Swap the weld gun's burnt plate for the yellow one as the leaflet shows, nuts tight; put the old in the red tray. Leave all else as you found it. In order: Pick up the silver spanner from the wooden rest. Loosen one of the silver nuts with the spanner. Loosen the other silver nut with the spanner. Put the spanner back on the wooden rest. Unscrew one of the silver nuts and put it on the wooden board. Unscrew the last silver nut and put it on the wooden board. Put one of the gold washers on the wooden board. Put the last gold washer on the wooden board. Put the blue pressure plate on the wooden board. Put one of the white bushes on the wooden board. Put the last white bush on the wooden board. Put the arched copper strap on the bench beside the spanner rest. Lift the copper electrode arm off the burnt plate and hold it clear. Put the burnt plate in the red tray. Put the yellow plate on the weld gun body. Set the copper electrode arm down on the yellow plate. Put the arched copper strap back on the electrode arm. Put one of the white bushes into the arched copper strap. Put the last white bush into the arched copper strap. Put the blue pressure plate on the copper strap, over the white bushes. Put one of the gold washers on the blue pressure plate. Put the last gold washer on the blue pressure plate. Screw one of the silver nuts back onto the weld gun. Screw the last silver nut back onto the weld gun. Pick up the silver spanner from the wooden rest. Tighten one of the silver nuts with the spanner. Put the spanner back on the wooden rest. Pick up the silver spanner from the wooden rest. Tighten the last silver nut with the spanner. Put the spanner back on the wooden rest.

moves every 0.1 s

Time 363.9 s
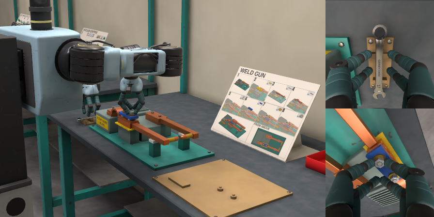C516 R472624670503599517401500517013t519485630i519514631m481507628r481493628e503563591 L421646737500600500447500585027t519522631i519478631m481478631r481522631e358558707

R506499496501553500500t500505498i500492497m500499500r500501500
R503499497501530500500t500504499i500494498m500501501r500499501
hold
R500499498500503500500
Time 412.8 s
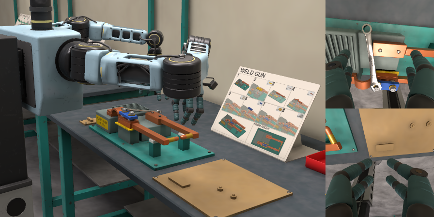C516 R517607585484598492545500411025t519479631i519521632m481520631r481480631e509559515 L492615696498600498559500420112t519565632i519436632m481435632r481564632e417551696

Lt500503499i500495498
L496500499499499501500t500492500i500507499m500507499r500493499
L489501498497497504500t500488500i500512499m500512499r500488499
L481503496495495506500t500489500i500511500m500511500
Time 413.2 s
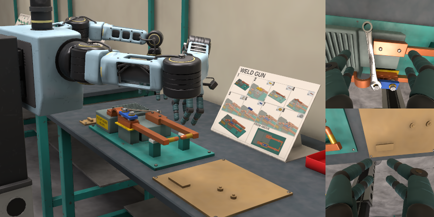C516 R517607585484598492545500411025t519479631i519521632m481520631r481480631e509559515 L490615696495600496561500421099t519557631i519442631m481442631r481558631e416551696

L477508495494494507500t500489500i500511500m500511500r500489500
L477513495495494507500t500489500i500512500m500511500r500488500
L480518496t500489496i500511497m500511498r500488495
L485519497498498503500t500489490i500511491m500511493r500488491
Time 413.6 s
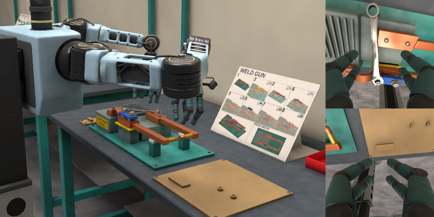C516 R517607585484598492545500411025t519479631i519521632m481520631r481480631e509559515 L483619694489599491566500424073t519544629i519455630m481454631r481544629e414553698

L491513498t500484483i500514485m500513486r500484484
Lt500486484i500515483m500516483r500485484
Lt500489488i500513486m500513485r500488487
Lt500492493i500509490m500510489r500492491
